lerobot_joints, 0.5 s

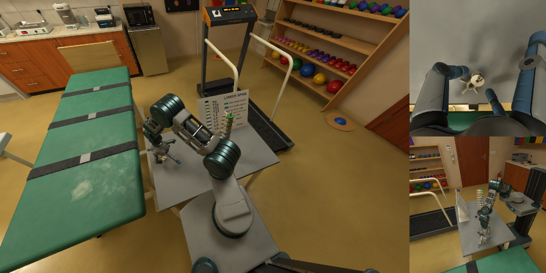R joints 7 -44 54 96 0 30 -98, 552 221 35, 0 0 -100, -70 71 0, 58, tips 0 -39 158, 124 0 138, 0 38 157, -124 0 138. Torso joints 590. Base. Head -22 52. Camera 10 135 855, 58 -23 -78, -37 -93 0
{"j1.pos": 7.3, "j2.pos": -43.6, "j3.pos": 53.8, "j4.pos": 96.2, "j5.pos": -0.2, "j6.pos": 30.1, "j7.pos": -98.2, "grip.pos": 36, "thumb_x.pos": 0.0, "thumb_y.pos": -38.6, "thumb_z.pos": 157.7, "index_x.pos": 123.9, "index_y.pos": 0.0, "index_z.pos": 138.3, "middle_x.pos": 0.0, "middle_y.pos": 38.5, "middle_z.pos": 157.4, "ring_x.pos": -123.8, "ring_y.pos": 0.0, "ring_z.pos": 138.4, "t1.pos": 589.6, "forward.pos": 0.0, "left.pos": 0.0, "turn_left.pos": 0.0, "pan.pos": -21.8, "tilt.pos": 51.5}

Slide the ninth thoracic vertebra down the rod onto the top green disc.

{"j1.pos": 6.9, "j2.pos": -43.2, "j3.pos": 56.6, "j4.pos": 95.1, "j5.pos": -0.2, "j6.pos": 28.2, "j7.pos": -98.3, "grip.pos": 36, "thumb_x.pos": 0.0, "thumb_y.pos": -38.9, "thumb_z.pos": 157.7, "index_x.pos": 123.9, "index_y.pos": 0.0, "index_z.pos": 138.4, "middle_x.pos": 0.0, "middle_y.pos": 38.3, "middle_z.pos": 157.8, "ring_x.pos": -123.5, "ring_y.pos": 0.0, "ring_z.pos": 138.7, "t1.pos": 589.6, "forward.pos": 0.0, "left.pos": 0.0, "turn_left.pos": 0.0, "pan.pos": -21.7, "tilt.pos": 51.5}
